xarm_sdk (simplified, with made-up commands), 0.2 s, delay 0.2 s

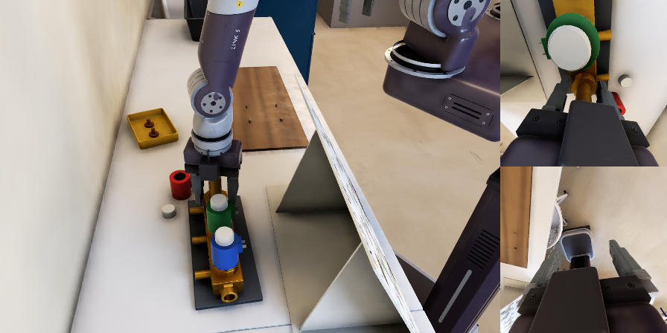R 453 -145 217, 0 0 -100, 0 -100 0, 94. L 222 521 57, 0 -1 -100, 73 68 -1, 54. Base. Camera -235 828 571, 59 -51 -63, -64 -77 2
right.set_servo_cartesian([452.9, -145.4, 216.7, 179.9, 0.1, 0.0])
right.set_gripper_position(850)
left.set_servo_cartesian([222.2, 521.2, 56.6, -179.4, 0.2, 133.1])
left.set_gripper_position(489)
base.move(0.0, 0.0, 0.0)

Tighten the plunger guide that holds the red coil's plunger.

right.set_servo_cartesian([452.9, -145.4, 216.8, 180.0, 0.1, 0.0])
left.set_servo_cartesian([222.0, 521.4, 56.6, -179.8, 0.1, 130.4])
left.set_gripper_position(308)
base.move(0.2, 0.0, 0.0)
